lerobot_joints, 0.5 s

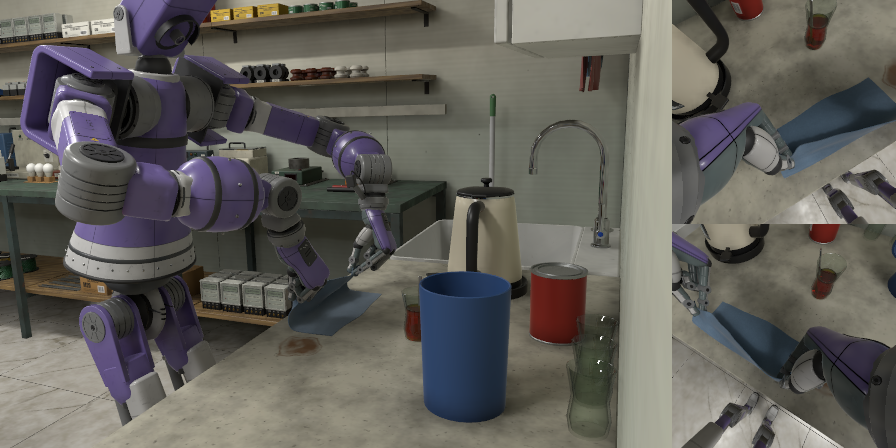R joints 75 44 -88 111 72 -62 69, 349 -48 63, -55 30 -78, 84 17 -52, 0, tips 9 44 123, 17 50 125, 6 45 63, -10 43 55. L joints 72 54 -81 104 75 -68 51, 384 164 54, -54 -20 -82, -84 9 53, 0, tips 15 -34 125, 17 -47 124, 6 -45 62, -10 -43 56. Torso joints 526. Camera 888 -1010 415, -42 89 -20, 91 42 -4
{"right_j1.pos": 75.4, "right_j2.pos": 44.4, "right_j3.pos": -88.2, "right_j4.pos": 111.0, "right_j5.pos": 71.8, "right_j6.pos": -62.2, "right_j7.pos": 68.7, "right_grip.pos": 0, "right_thumb_x.pos": 9.0, "right_thumb_y.pos": 44.1, "right_thumb_z.pos": 123.3, "right_index_x.pos": 16.9, "right_index_y.pos": 49.7, "right_index_z.pos": 125.1, "right_middle_x.pos": 6.4, "right_middle_y.pos": 44.9, "right_middle_z.pos": 62.8, "right_ring_x.pos": -10.0, "right_ring_y.pos": 43.0, "right_ring_z.pos": 55.5, "left_j1.pos": 72.1, "left_j2.pos": 54.0, "left_j3.pos": -81.2, "left_j4.pos": 104.1, "left_j5.pos": 75.2, "left_j6.pos": -67.8, "left_j7.pos": 51.4, "left_grip.pos": 0, "left_thumb_x.pos": 15.1, "left_thumb_y.pos": -34.2, "left_thumb_z.pos": 125.3, "left_index_x.pos": 17.3, "left_index_y.pos": -46.9, "left_index_z.pos": 124.2, "left_middle_x.pos": 6.5, "left_middle_y.pos": -45.2, "left_middle_z.pos": 62.5, "left_ring_x.pos": -10.0, "left_ring_y.pos": -43.0, "left_ring_z.pos": 55.6, "t1.pos": 526.1}

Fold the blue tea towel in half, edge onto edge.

{"right_j1.pos": 75.6, "right_j2.pos": 41.7, "right_j3.pos": -87.1, "right_j4.pos": 102.5, "right_j5.pos": 75.3, "right_j6.pos": -61.7, "right_j7.pos": 61.9, "right_grip.pos": 0, "right_thumb_x.pos": 17.6, "right_thumb_y.pos": 65.5, "right_thumb_z.pos": 114.5, "right_index_x.pos": 21.7, "right_index_y.pos": 27.6, "right_index_z.pos": 114.1, "right_middle_x.pos": 6.4, "right_middle_y.pos": 44.6, "right_middle_z.pos": 62.6, "right_ring_x.pos": -10.0, "right_ring_y.pos": 42.2, "right_ring_z.pos": 56.1, "left_j1.pos": 71.4, "left_j2.pos": 50.5, "left_j3.pos": -81.1, "left_j4.pos": 97.5, "left_j5.pos": 75.6, "left_j6.pos": -66.7, "left_j7.pos": 48.1, "left_grip.pos": 0, "left_thumb_x.pos": 17.8, "left_thumb_y.pos": -60.0, "left_thumb_z.pos": 115.2, "left_index_x.pos": 22.1, "left_index_y.pos": -26.0, "left_index_z.pos": 113.3, "left_middle_x.pos": 6.5, "left_middle_y.pos": -44.9, "left_middle_z.pos": 63.1, "left_ring_x.pos": -9.9, "left_ring_y.pos": -42.3, "left_ring_z.pos": 56.1, "t1.pos": 526.1}
